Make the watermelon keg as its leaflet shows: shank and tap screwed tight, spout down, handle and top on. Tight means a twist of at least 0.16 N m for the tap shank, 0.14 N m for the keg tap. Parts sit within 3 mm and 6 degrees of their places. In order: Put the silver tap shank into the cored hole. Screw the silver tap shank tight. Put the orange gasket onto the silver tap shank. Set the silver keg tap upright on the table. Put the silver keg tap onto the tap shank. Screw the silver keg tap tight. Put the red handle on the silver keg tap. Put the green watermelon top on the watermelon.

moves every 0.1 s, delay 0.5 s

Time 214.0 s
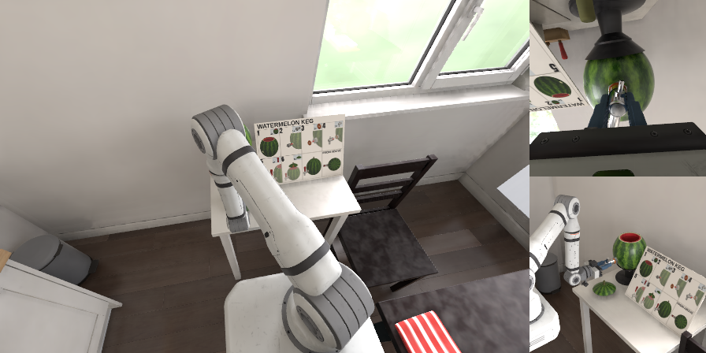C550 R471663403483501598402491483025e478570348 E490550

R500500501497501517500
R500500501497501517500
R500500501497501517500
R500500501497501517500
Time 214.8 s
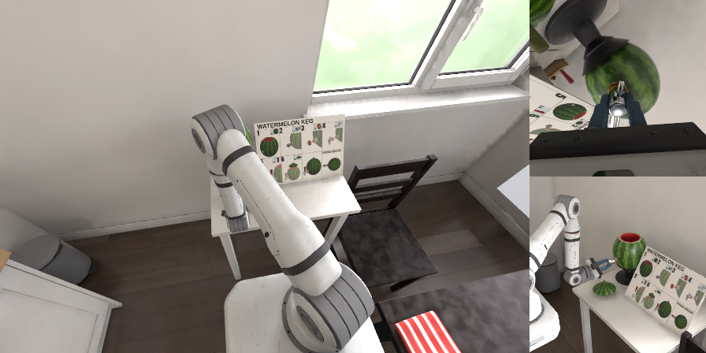C550 R471664403482501598419444486025e478570348 E490550

R500500501497501517500
R500500501497501517500
R500500501497501517500
R500500501497501517500
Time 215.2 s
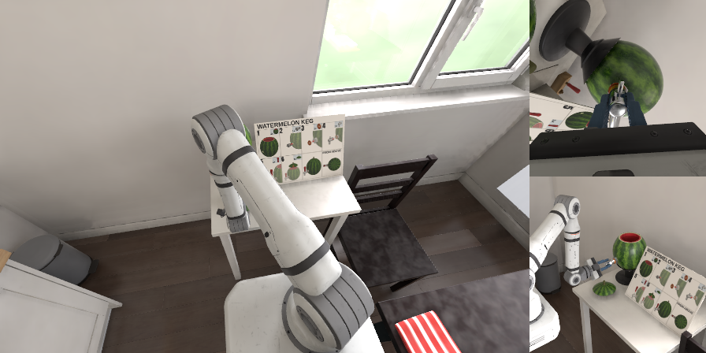C550 R470664403482501598434425489025e478570348 E490550

R500500501497501517500
R501500501497501517500
R501500501497501517500
R500500502497501517500
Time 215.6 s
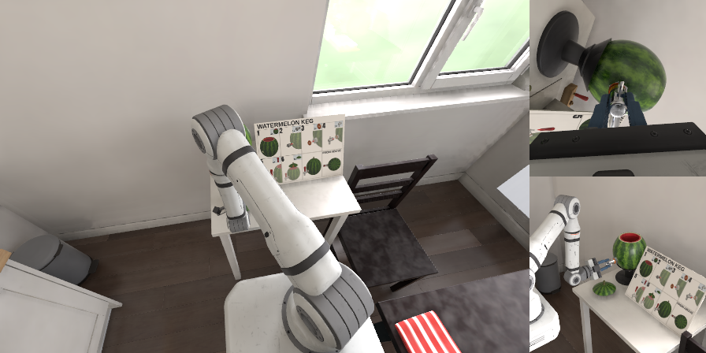C550 R470664403481501598454412492025e478570348 E490550

R501500501497501517500
R501500501497501517500
R501500501497501517500
R501500501497501517500
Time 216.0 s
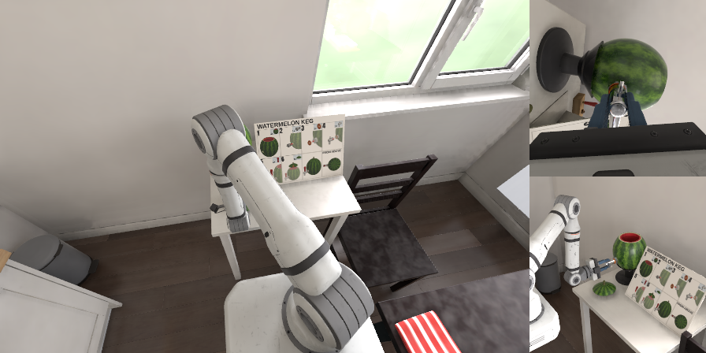C550 R470664403481501598476403496025e479570348 E490550

R501500501497501517500
R501500501497501516500
R501500502496501516500
R501500501496501517500
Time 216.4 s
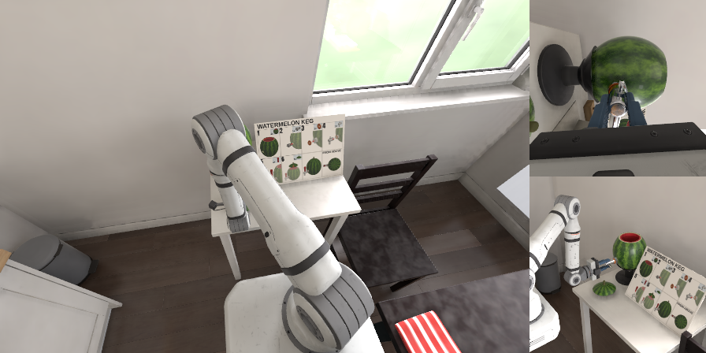C550 R470664403481500598500400500025e479571348 E490550

R501500501497501517500
R500500501497501517500
R500500501496501517500
R501500501496501517500
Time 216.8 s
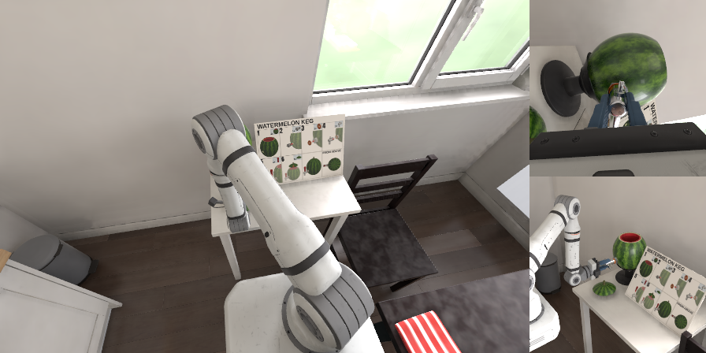C550 R470664403481500598522403505025e479570348 E490550

R500500501496501517500
R500500501496501517500
R500500501496501517500
R500500501496501516500
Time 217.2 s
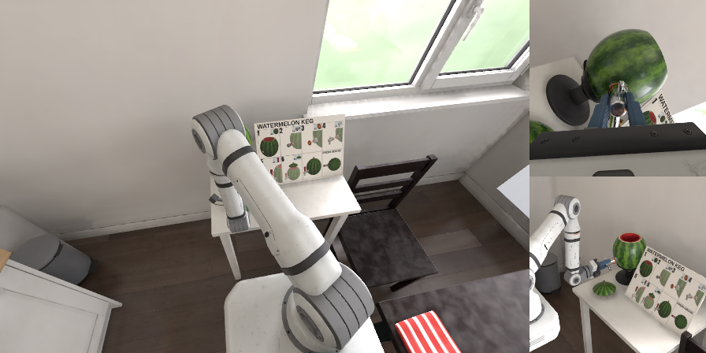C550 R470664403481500598545411509025e478570348 E490550

R500500501496501516500
R500500501496501517500
R500501501496500517500
R500501501496500517500
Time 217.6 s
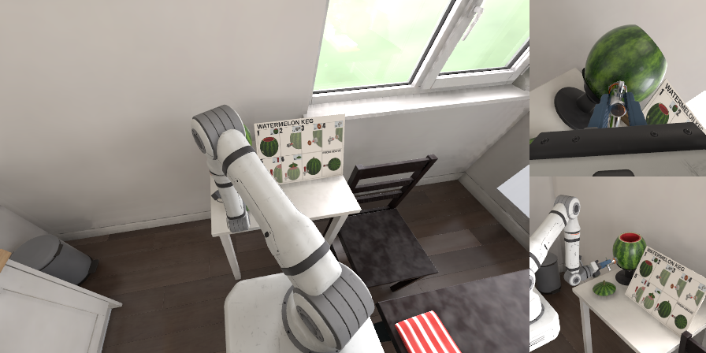C550 R470664403481500598563423512025e478570348 E490550

R500500501496501516500
R500500501497501513500
R500501501498500507500
hold
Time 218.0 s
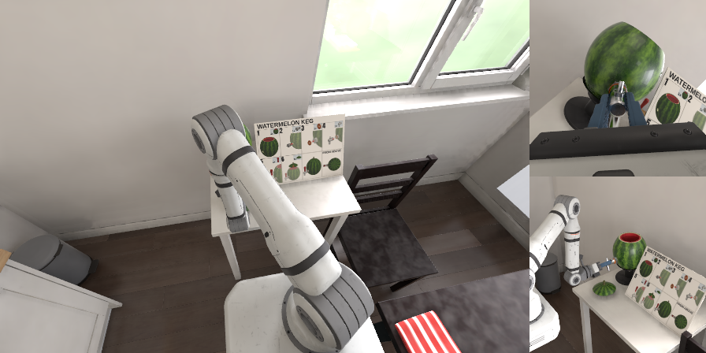C550 R470664403481500598579440515025e478570348 E490550

R500500500500500500500
hold
hold
hold
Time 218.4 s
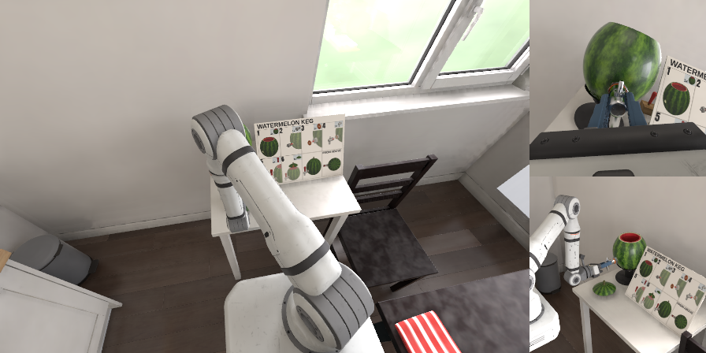C550 R470663403482499598589458517025e478571348 E490550

hold
R500500500500500501500
R500500500499500503500
R500500500499500504500
R500500500499500504500
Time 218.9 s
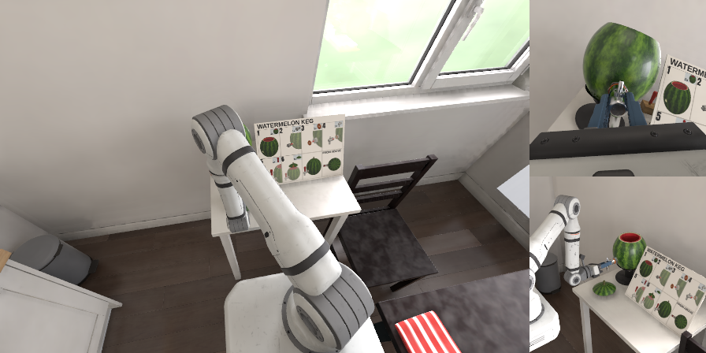C550 R470663403482499598589458516025e478571348 E490550

hold
hold
hold
R500500500500500502500
R500500500499500503500
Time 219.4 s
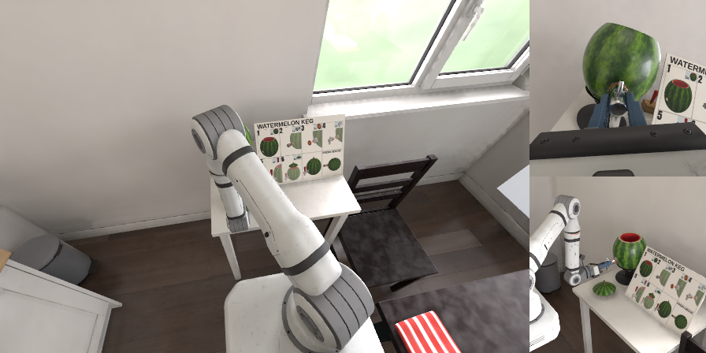C550 R470663403482499598591462517025e478571348 E490550

R500500500499500504500
R500500500499500504500
hold
hold
hold
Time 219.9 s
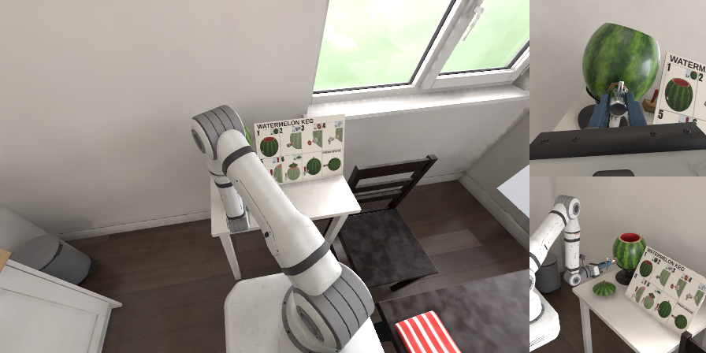C550 R470663403482499598592465517025e478571348 E490550

R500500500500500502500
R500500500499500503500
R500500500499500504500
R500500500499500504500
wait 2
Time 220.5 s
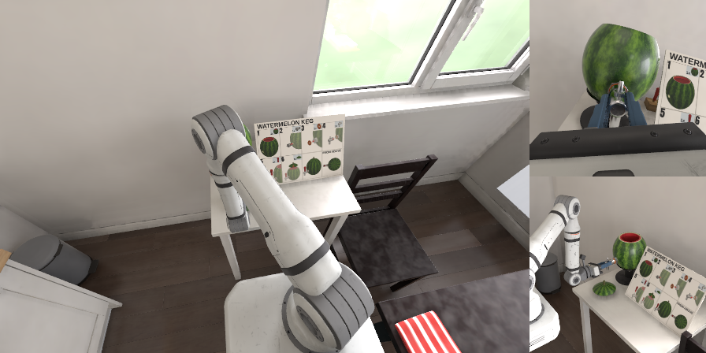C550 R470663403482499598593468517025e478571348 E490550

hold
R500499500500500502500
R500499500499500503500
R500499500499500504500
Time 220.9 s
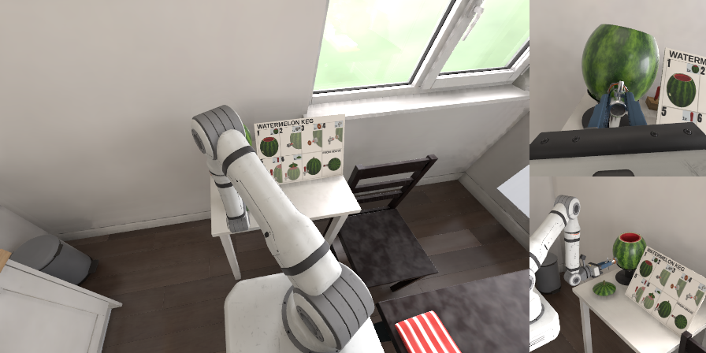C550 R470663403482499598594472517025e478571348 E490550

R500500500499500504500
R500500500499500504500
hold
R500500500500500502500
hold
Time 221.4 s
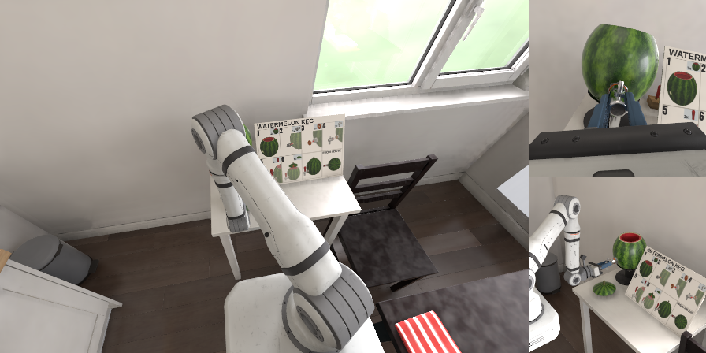C550 R470663403482499598595474518025e478570348 E490550

hold
hold
hold
hold
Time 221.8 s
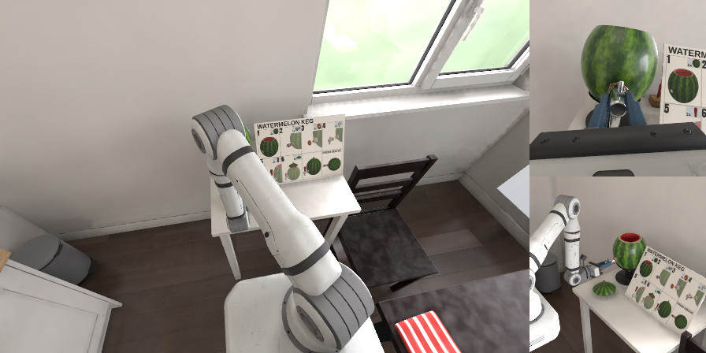C550 R470663403482499598596478518025e478570348 E490550

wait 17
R500500500500500501521
hold
hold
R500499500
hold
hold
R500500499
R501500495
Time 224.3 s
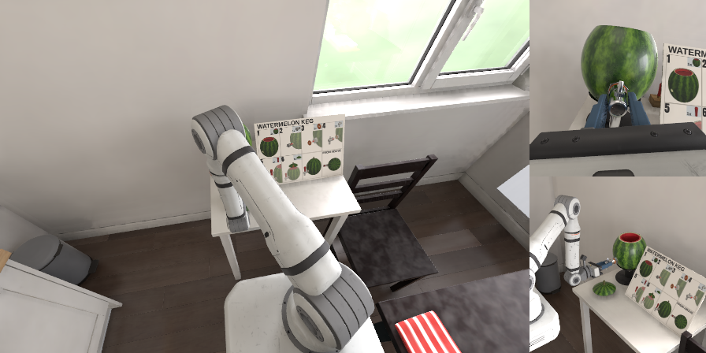C550 R470664403482499598596479518040e478571348 E490550

R502500490
R503499484500500499500
R503499479500500497500
R504499475501500495500
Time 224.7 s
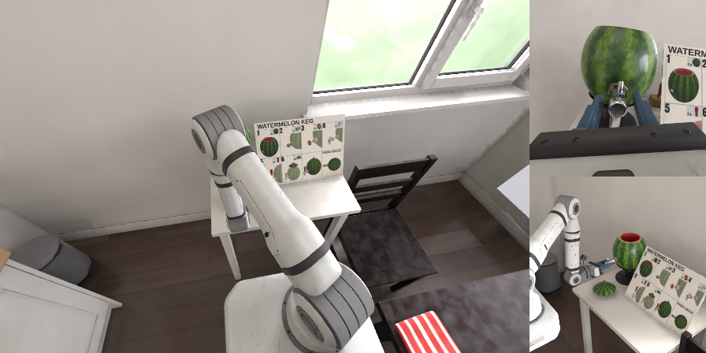C550 R470663403482499598596479518046e478571348 E490550

R505498476501500493500
R504498482501500493500
R502498490501500494500
R501499495501500496500
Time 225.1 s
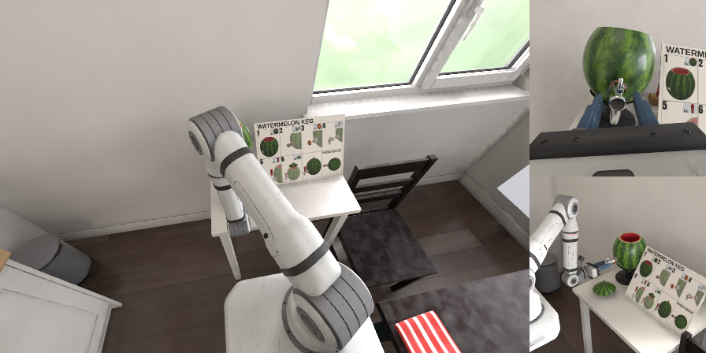C550 R471663397482499598596478518046e476571346 E490550

hold
hold
hold
R504496500499501495500
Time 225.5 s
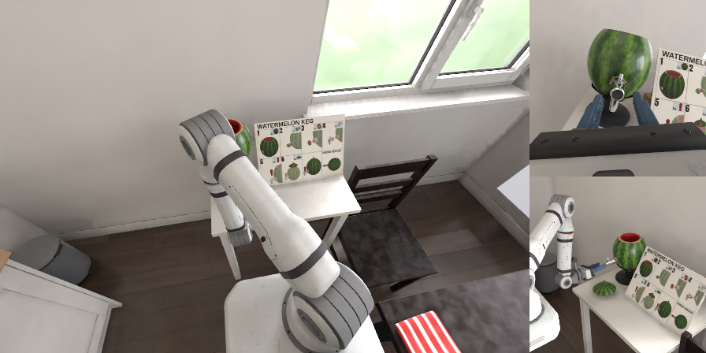C550 R473663390481500598593469518046e473571343 E490550

R508493500498501488500
R514488499496501480500
R518486499494500475500
R519485502492498473500
R517486505491495473500
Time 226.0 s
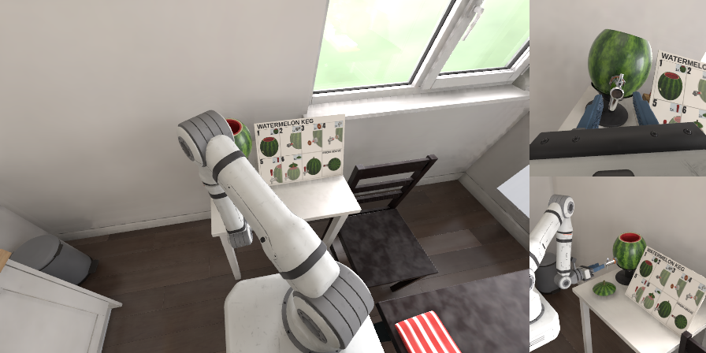C550 R473662389482500598592465517046e473570343 E490550

R513486511490491475500
R509487514490486477503
R510489512490482478500
R514492507490481479500
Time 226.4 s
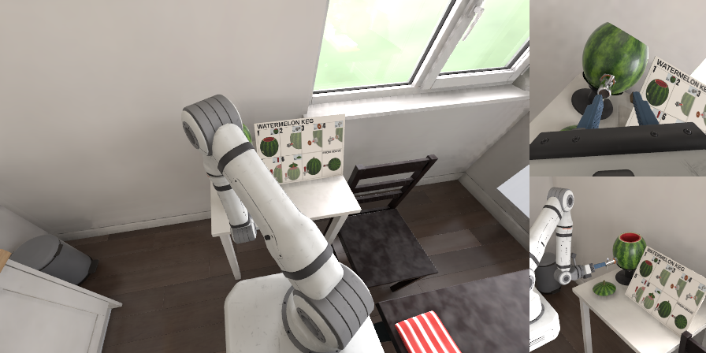C550 R479657389483513598577440521046e481557341 E490550

R521497502490484478496
R526503499490487476495
R530508498489489475500
R531510498488491475500
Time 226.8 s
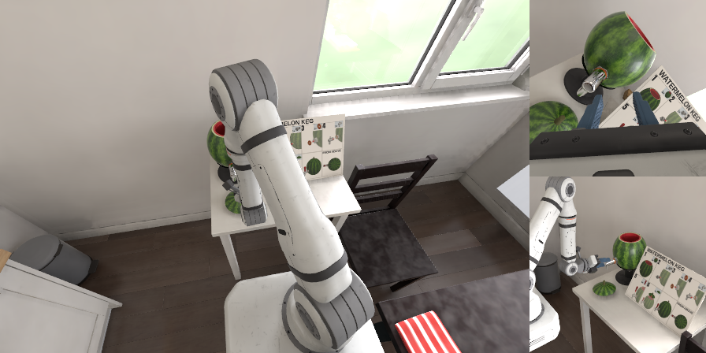C550 R483653393476530592552423538046e495544339 E490550

R531509500487491475500
R528507502487490475500
R525502505487487477500
R523498506486486478500
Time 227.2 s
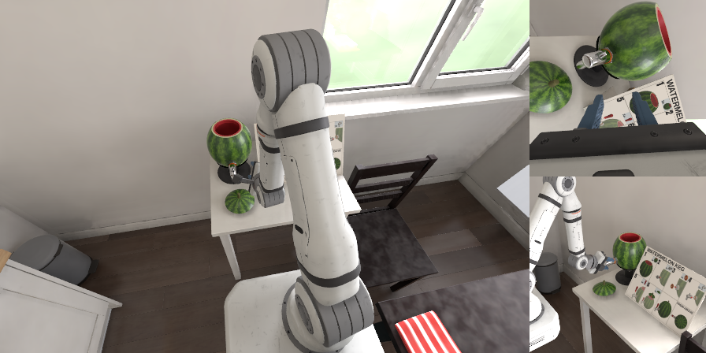C550 R494653394472554580511419558044e515530332 E490550

R522491508486484479500
R521485508486482481503
R519479510486481483500
R518474511486480484497
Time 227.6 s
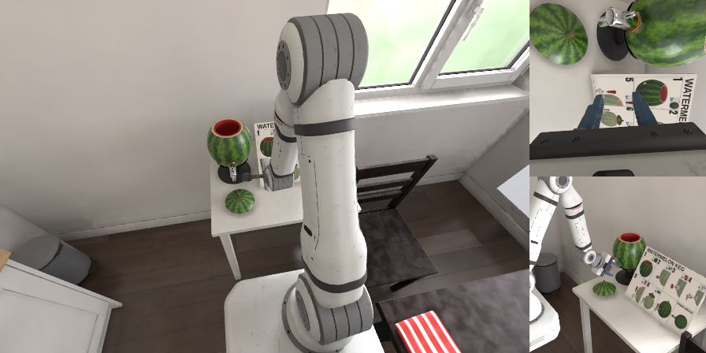C550 R505656395483574565476433570044e522525326 E490550

R515468513487478486500
R513463514487476488494
R509459515488475489500
R506458517489474490500
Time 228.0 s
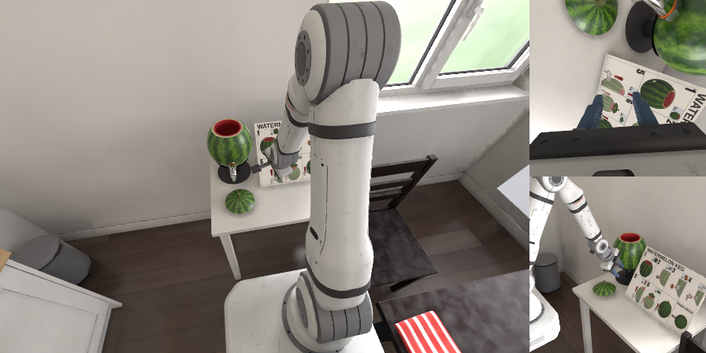C550 R513652398490587549447454571047e526522322 E490550

R503462526490474491500
R501470536490474493500
R499481546490475494500
R498491551490477495500
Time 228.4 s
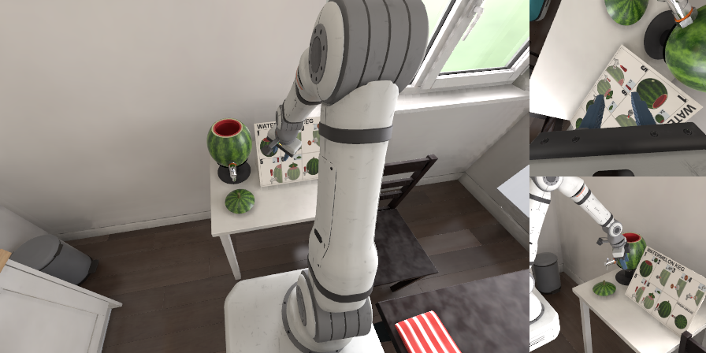C550 R519638403495595530420478556041e529519317 E490550

R498500552491479496500
R498508550492481498503
R498513545494483499500
R498515538496485499500
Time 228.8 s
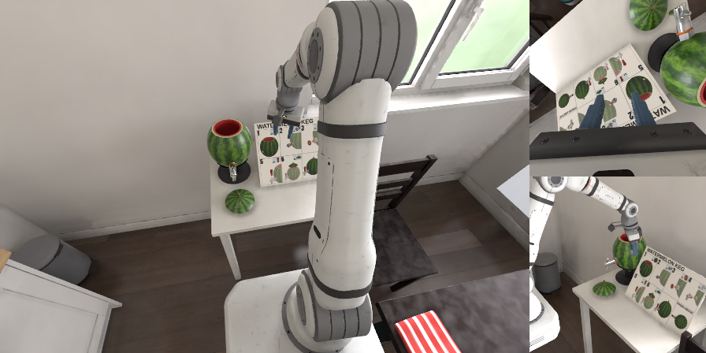C550 R520624415498599516403494525041e530521322 E490550

R498513529498489499500
R498510520499493500496
R499506511500496500500
hold
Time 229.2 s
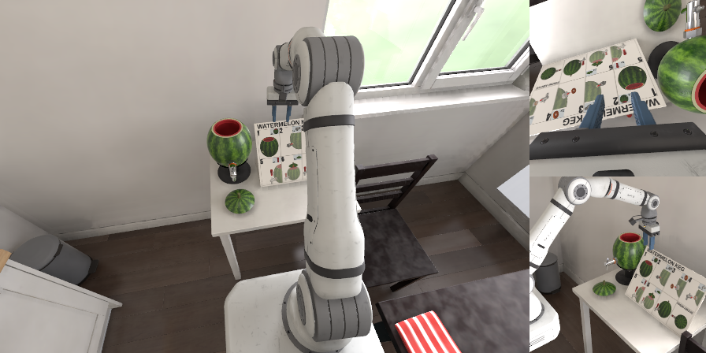C550 R519624435500600503400500496041e528536342 E490550

R500499500500500500500
hold
hold
hold
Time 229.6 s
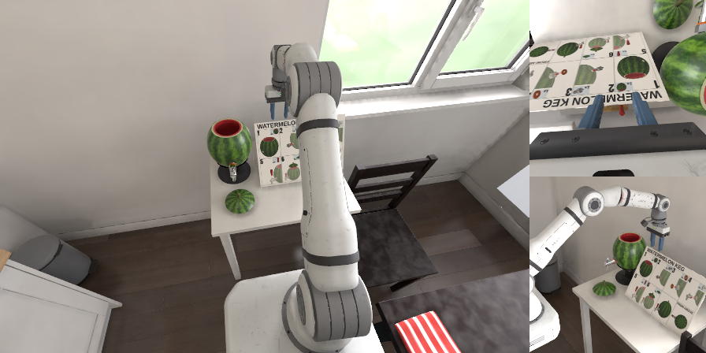C550 R518629446501600499402500482040e527551356 E490550

hold
hold
B504500500
B512500500
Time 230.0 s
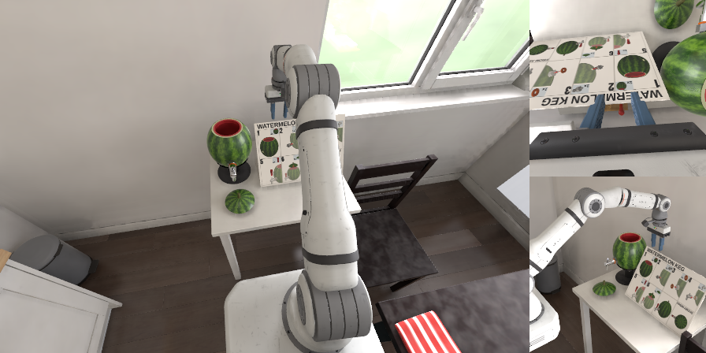C550 R518629446501600499402500482040e527551356 E490550

B521500500
B528500500
R500501501 B534500500
B539500500
B543500500
